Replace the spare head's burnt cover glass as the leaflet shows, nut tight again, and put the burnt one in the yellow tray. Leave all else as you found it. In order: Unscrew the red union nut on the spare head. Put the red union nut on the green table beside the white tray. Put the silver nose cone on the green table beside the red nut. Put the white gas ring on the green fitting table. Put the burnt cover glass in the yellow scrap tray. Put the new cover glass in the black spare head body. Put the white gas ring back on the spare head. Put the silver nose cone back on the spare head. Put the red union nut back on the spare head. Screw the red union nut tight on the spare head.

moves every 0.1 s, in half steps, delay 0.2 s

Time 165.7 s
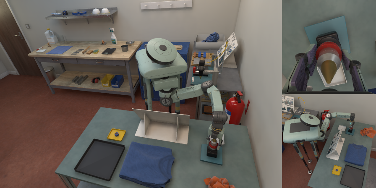C536 R593752440500600499418501557055e605703529

R500500500500504500500
R500500500500528500500
R500500500500560500500
R500500500500588500500
R500500500500606500500
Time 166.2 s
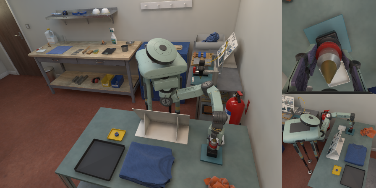C536 R593752440500600499426501567054e605704529

R500500502500614500500
R500500502500614500500
R500500500502616500500
R498498500500616500500
R498498500500616500500
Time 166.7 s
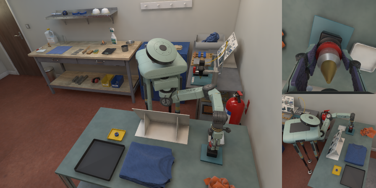C536 R592752440499600499513501599054e608710528

R498498501500614500500e505528487
R498498501500614500500e502516492
R498498501500616500500e498496500
R498500501500614500500
R498500501500616500500
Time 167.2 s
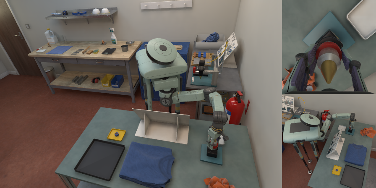C536 R592752440499600500592501538054e609716526

R498500501500616500500e498492500
R498500501500616500500
R498500501500616500500
R498500501500616500500e500496502
R498500501500614500500e497488503
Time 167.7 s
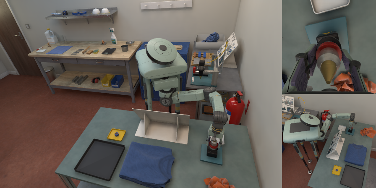C536 R593752440500600501579500439054e609715526

R498500501500614500500
R498500501500614500500e501504502
R498500501500616500500e499492504
R498500501500614500500
R498500501500616500500
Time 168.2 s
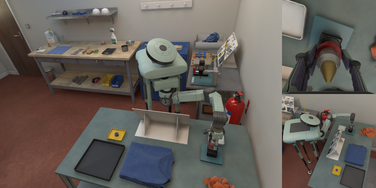C536 R593752440500600500488500401054e609715525

R498500501500616500500e499494504
R498500501500616500500
R500500502500610500500
R500500502500598500500
R500500502500566500500
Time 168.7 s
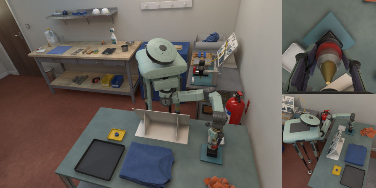C536 R593752440501600500408501460054e609715525

hold
hold
hold
R500500502500500500515
R500500502500500500508
hold
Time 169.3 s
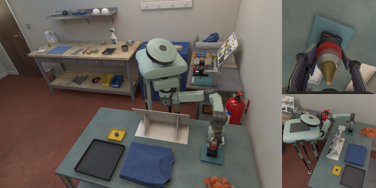C536 R593752440501600499400501498054e609718525

hold
R500500498500490500500
R500500500500464500500
R500500500500434500500e497482505
R500500500500408500500
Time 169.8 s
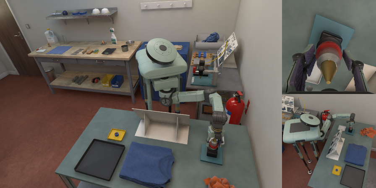C536 R593752440501600499400501496062e609717525

R500500500500392500500
R500500500500388502500
R500500500500386500500
R500500500500384500500
R500500500500384500500
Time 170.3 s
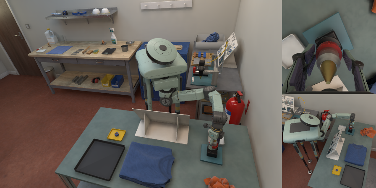C536 R593752440501600500434500425062e608713526

R500498500500386500500
R500498500500384500500
R500498500498386500500
R502500500498386500500e497492503
R500500500500384500500e500500500
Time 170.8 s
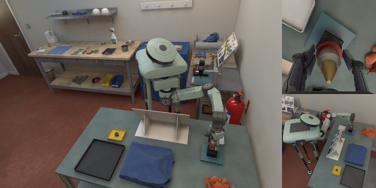C536 R592752440500600501532501405062e606706528

R500502500500386500500e503508497
R500500500500386500500
R500500500500388500500e500500500
R500498500500386500500e500502500
R500500500500386500500e500500500
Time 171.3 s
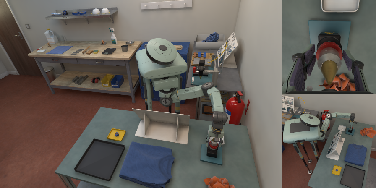C536 R592753440500600501598500480062e606705528

R500500500500386500500e502504500
R500498502500384500500
R500500500500386500500e502506500
R500500500500386500500e502504499
R500502500500384500500e500498500
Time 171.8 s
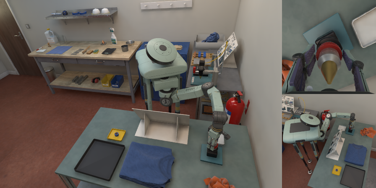C536 R592752440499600500567500574062e606705528

R500500500500386500500e500500500
R500500500500386500500
R500502500500390500500e500500500
R500500500500402500500e502506499
R500500500500420500500
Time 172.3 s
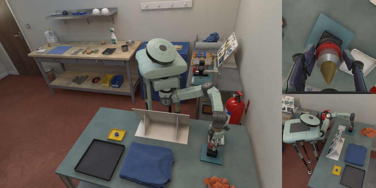C536 R592752440500600500471500596062e606705529

R500500500500444500500
R500500500500464500500
hold
R500500500500496500500
hold
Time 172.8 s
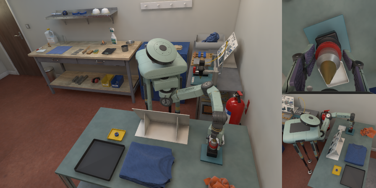C536 R593752440500600499419500559062e605704529

R500500500500500500479
hold
hold
hold
hold
hold
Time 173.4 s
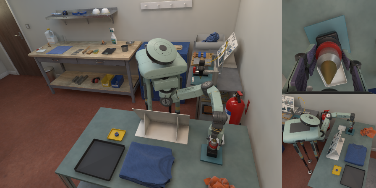C536 R593752440500600499418500557055e605704529

hold
hold
R498500501500514500500
R500500500500544500500
R500502500500576500500
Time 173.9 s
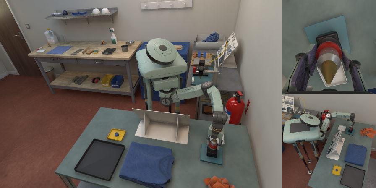C536 R593752440500600499418501557054e605704529

R500502500500600500500
R498502500500608500500e512532493
R498500500500616500500
R498500500502614500500
R498500500502616500500
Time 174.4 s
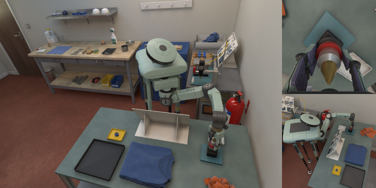C536 R593752440500600499473501596054e607709528

R498500500500616500500
R498500500502616500500
R498500501502616500500e501510494
R498500501500616500500e500498500
R498500501500618500500
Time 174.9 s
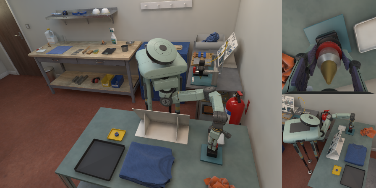C536 R592752440499600500569500572054e609715526

R498500501500616500500
R498500501500614500500e498492501
R498500501500616500500
R498500501500616498500
R498500501500616498500e498494500
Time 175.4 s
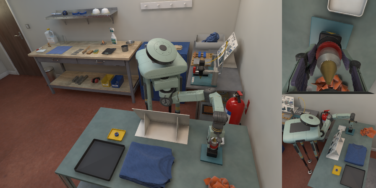C536 R592753440500600500597500476054e609715526

R498500501500614500500
R498500501500614500500
R498500501500614500500e500496502
R498500501500614500500e497486503
R500500502500614500500
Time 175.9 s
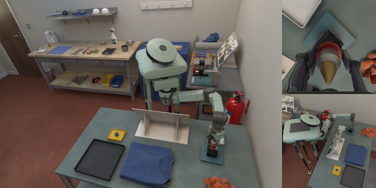C536 R593753440500600500528500404054e609716525

R500500502500616500500e502506500
R500500502500616500500e499492504
R500500502500616500500
R500500502500612500500
R498500501500606500500
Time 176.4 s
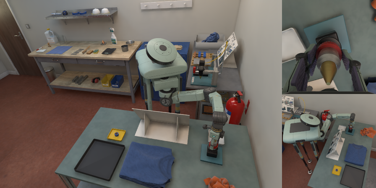C536 R593753440501600500431500427054e609715526

R498500501500586500500
R498500500500546500500
hold
hold
R500500500500500500514
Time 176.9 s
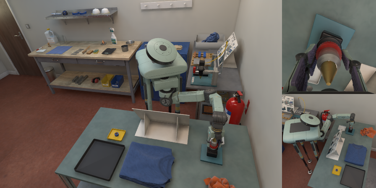C536 R593753440500600500400500498054e609718525

R500500500500500500508
hold
hold
hold
hold
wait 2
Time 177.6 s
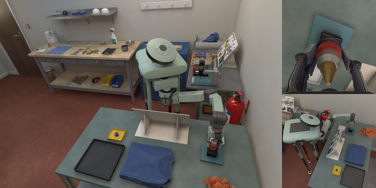C536 R593753440500600500400500499059e609718525

R500500500500498500500
R500500502500478500500
R500500502500450500500
R500500500500420500500
R500500498500398500500
R500498500500388500500e494474509
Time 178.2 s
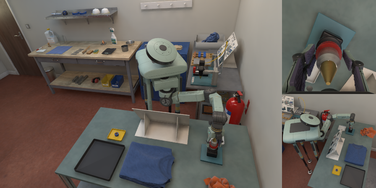C536 R593753440501600500402500482062e609717525

R500500500500386500500
R500500500498386500500
R502500500500384500500
R502500500500386500500
R500500500500384500500
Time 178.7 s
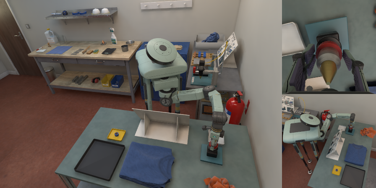C536 R593753440501600500461500408062e608712527

R500500500498386500500
R500498500500384500500e495486503
R500498500500386500500e498494501
R500500500500386500500
R500500500500384500500e501502502
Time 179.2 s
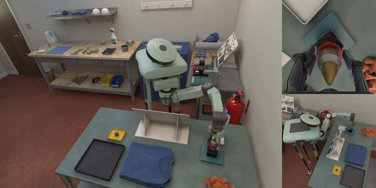C536 R593753441501600501560500420062e606706528

R500500500500386500500
R500502500500388500500e500498502
R500500500500384500500e502504500
R500498500500386500500
R500500500500384500500e502506499
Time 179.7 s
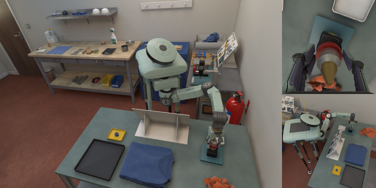C536 R592753440500600501599500510062e606705528

R500500500500386500500
R500502500500384500500e504508499
R500498500500384500500e502504500
R500500500500386500500
R500500500500386500500e500500500
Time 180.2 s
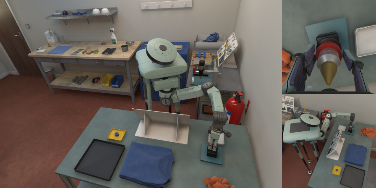C536 R592753440499600500541500591062e606706528

R500498500500388500500
R500500500500394500500e498492501
R500500500500410500500
R500502500500432500500
R500502500500454500500
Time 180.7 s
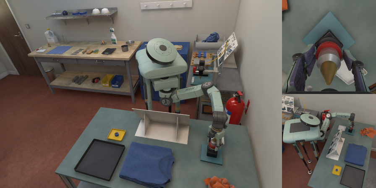C536 R593753440500600499446500584062e606704529

R500500500500474500500
hold
hold
R500500500500500500479
hold
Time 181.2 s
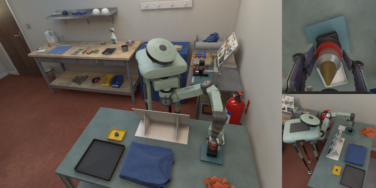C536 R593753440500600499418501557062e604702529

hold
hold
hold
hold
R500500500500504500500
